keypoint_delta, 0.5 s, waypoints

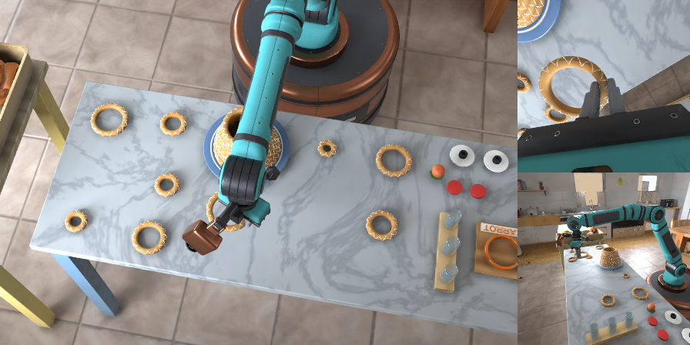R -40 1487 593, 0 100 0, 82 0 -57, 14. Camera 1620, -1 90 43, 100 1 0

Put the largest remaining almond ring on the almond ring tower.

R516456601504499495498499503
